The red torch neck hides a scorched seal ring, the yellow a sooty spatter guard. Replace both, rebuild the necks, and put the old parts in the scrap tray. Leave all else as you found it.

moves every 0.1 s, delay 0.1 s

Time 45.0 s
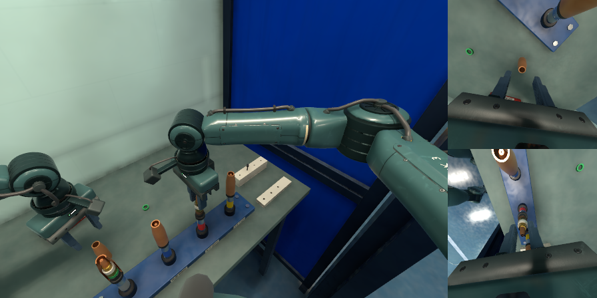C539 R484606330500600500444500583023e558546321 L418618315500600501460501408046e371538261

hold
hold
R500500500500500500483
hold
hold
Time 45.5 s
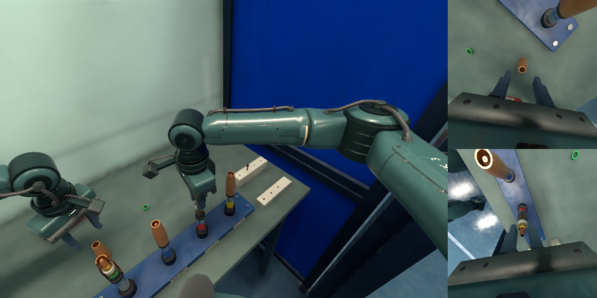C539 R484605330500600500447500585018e558546321 L418618315500600501460501408046e371538261

hold
R500500500500496500500
R500500500500478500500
R500500500500459500500
R500500500500450500500e502497500
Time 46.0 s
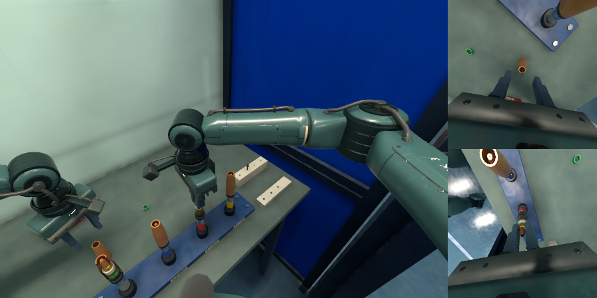C539 R484605330500600500436500577013e558546321 L418618315500600501460501408046e371538261

R500500500500448500500
R500500500500448500500
R500500500500447501500e501496500
R500500500500448501500
R500500500500448500500
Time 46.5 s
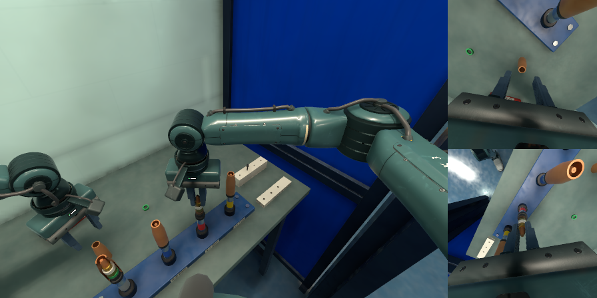C539 R484606330500600501401500484013e558545321 L418618315500600501460501408046e371538261

R501500500500448500500
R501500500500447500500
R500500500500447500500e500496500
R500500500500448500500
R500500500500448500500
